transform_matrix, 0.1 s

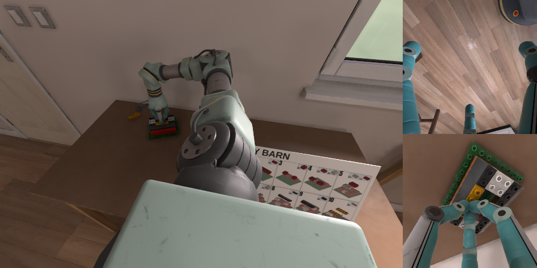R 363 -632 849, 0 0 -100, 42 -91 0, 0, tips 0 -8 147, 6 3 147, -6 3 146. L 51 607 1085, 0 0 -100, 0 -100 0, 142, tips 0 82 147, 71 -41 147, -71 -41 147. Base. Head -78 47. Camera 40 -77 1403, 14 -66 -73, -98 -21 0
right matrix: 0.906 0.424 0.003 0.363 0.424 -0.906 0.000 -0.632 0.002 0.002 -1.000 0.849; gripper: 0.000; thumb: 0.000 -0.008 0.147; index: 0.006 0.003 0.147; middle: -0.006 0.003 0.146
left matrix: 1.000 -0.002 -0.003 0.051 -0.002 -1.000 -0.001 0.607 -0.003 0.001 -1.000 1.085; gripper: 0.142; thumb: 0.000 0.082 0.147; index: 0.071 -0.041 0.147; middle: -0.071 -0.041 0.147
base: 0.000 0.000 0.000
head: -1.357 0.824

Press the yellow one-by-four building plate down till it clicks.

right matrix: 0.905 0.426 -0.001 0.361 0.426 -0.905 -0.001 -0.632 -0.001 0.000 -1.000 0.846; thumb: 0.000 -0.006 0.146; index: 0.005 0.003 0.145; middle: -0.005 0.003 0.145
left matrix: 1.000 -0.002 -0.003 0.051 -0.002 -1.000 0.000 0.607 -0.003 0.000 -1.000 1.085
